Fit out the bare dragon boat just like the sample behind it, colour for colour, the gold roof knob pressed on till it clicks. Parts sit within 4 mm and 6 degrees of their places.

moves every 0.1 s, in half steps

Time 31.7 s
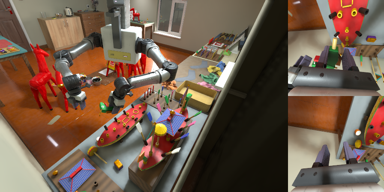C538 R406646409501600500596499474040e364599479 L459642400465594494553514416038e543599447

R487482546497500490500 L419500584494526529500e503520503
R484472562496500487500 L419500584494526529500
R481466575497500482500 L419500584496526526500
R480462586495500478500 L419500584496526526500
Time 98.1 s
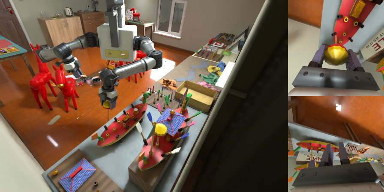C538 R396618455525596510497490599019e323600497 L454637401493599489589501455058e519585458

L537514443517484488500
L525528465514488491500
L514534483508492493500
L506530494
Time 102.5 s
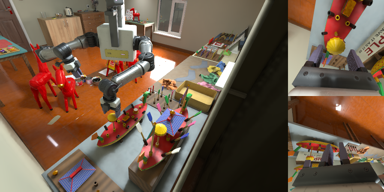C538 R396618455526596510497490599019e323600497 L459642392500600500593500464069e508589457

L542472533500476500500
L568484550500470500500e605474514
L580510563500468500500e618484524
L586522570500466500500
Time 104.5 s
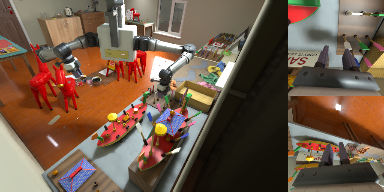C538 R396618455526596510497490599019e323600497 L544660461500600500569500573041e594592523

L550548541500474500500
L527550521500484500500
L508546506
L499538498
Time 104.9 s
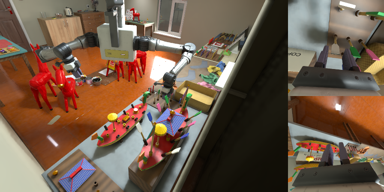C538 R396618455526596510497490599019e323600497 L551670467500600500559500581041e596593529

L499530498
L500522500
L501518502
L500510500
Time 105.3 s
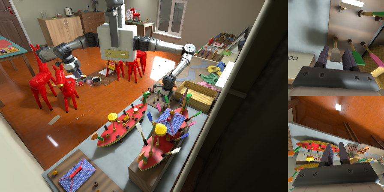C538 R396618455525596510497490599019e323600497 L551675467500600500559500581041e595594527

hold
hold
hold
L500500500500500500460
hold
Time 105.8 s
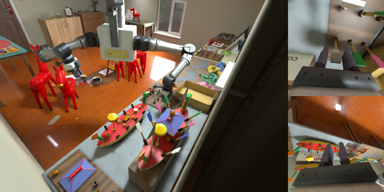C538 R396618455526596510497490599019e323600497 L551675467500600500559500581041e595595526

hold
hold
hold
hold
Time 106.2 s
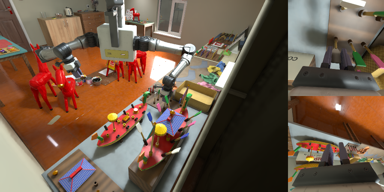C538 R396618455526596510497490599019e323600497 L551675467500600500559500581023e595595526

L500494500
L500482500
L500468500
L500456500
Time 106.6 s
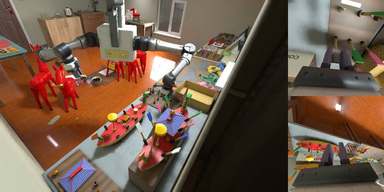C538 R396618455526596510497490599019e323600497 L551672467500600500559500581023e595594528

L492446496499500498500
L480436489497500497500
L460436479496500493500
Re498500501 L436442468494500494500e482486443
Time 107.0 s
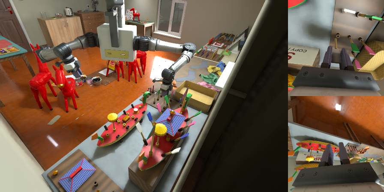C538 R396618455526596510497490599019e323600497 L547659465503600498559500581023e595592527

L421446460494500494500
L417446456493500492500
L416452459495500491500
L414454458495500491500
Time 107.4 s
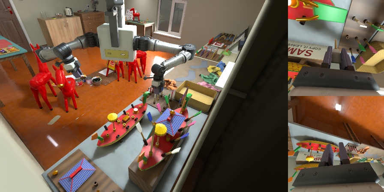C538 R396618455525596510497490599019e323600497 L532649457508600494559500581023e589589509

L413458456494500494500e445474410
L411464454494502494500e437470411
L411472454493502492500
L406482454493500492500
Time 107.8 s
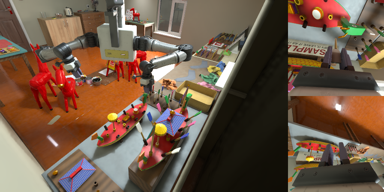C538 R396618455525596510497490599019e323600497 L511640446515598489559500580023e575583490

L406490454494500494500
L406496454494500494500
L406498454493500492500
L406500452493500492500e399488437
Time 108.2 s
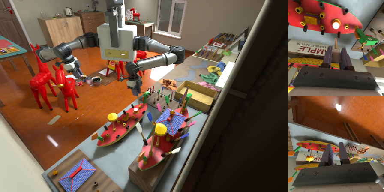C538 R396618455525596510497490599019e323600497 L491639436521597485559500581023e557582473

L406500452494500494500
L406502454494500494500
L406504454493500492500
L406508454493502492500
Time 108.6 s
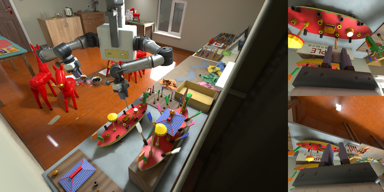C538 R396618455525596510497490599019e323600497 L471639425526595482559499581023e534581462

L406512454491502492500
L406516454492500494500e389506480
L406518454494500494500
L408520453493502492500
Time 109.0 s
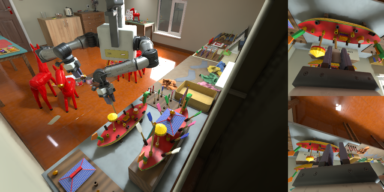C538 R396618455525596510497490599019e323600497 L451642415532592477559500581023e510583458

L413522456493502492500
L421520460492500494500
L441524464494500495500
L470532470494502495500
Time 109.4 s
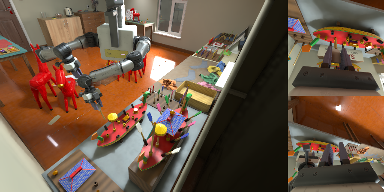C538 R396618455525596510497490599019e323600497 L436646408536590474559500581023e487589459

L493534477
L506528486497500499500
L508520491
L507512496
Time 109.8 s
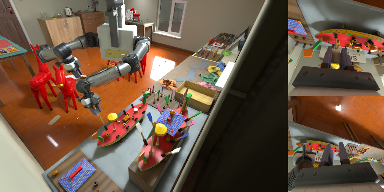C538 R396618455525596510497490599019e323600497 L434653403537588472559501581023e484594460

hold
L502502499
hold
L500502500
hold
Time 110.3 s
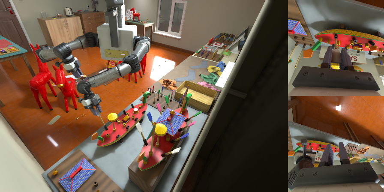C538 R396618455525596510497490599019e323600497 L435654403537588472559501581023e484594459

hold
hold
L499500498502500499500
L501504497
L502506499
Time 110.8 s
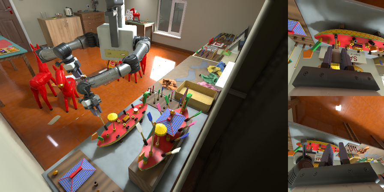C538 R396618455525596510497490599019e323600497 L435654403538589473559500581023e484594460

L504508499
L504508499
L503510497
L503508497
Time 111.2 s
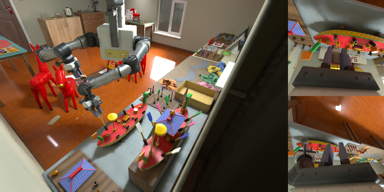C538 R396618455526596510497490599019e323600497 L436656403538589473559500581023e484595460

L503508497
L505508496
L503510497e498500501
L503510497e498500501
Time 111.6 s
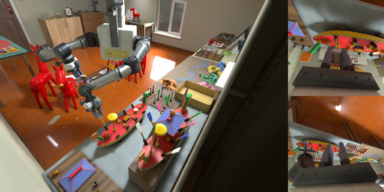C538 R396618455526596510497490599019e323600497 L436658402538588473559500581023e484596460

L503508497e496500499
L504508499499500498500e498502501
L502508499
L502510499499500496500
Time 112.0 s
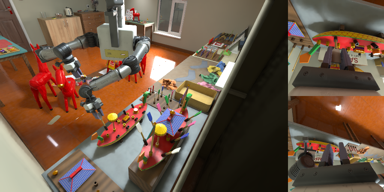C538 R396618455525596510497490599019e323600497 L437660401539588472559499581023e483597460

L501510497497502497500
L502508499
L502504499499500498500
hold
